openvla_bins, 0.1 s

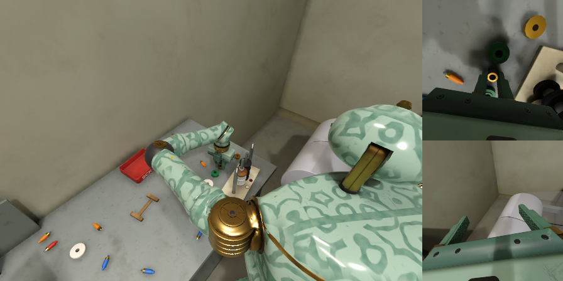R 579 -59 914, 10 -40 91, 99 6 -9, 110. L 43 118 1004, -1 72 69, 86 36 -36, 21. Base. Camera 1594, 1 -72 -69

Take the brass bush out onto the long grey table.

128 128 128 128 128 128 255 128 128 129 128 128 128 85 128 128 128
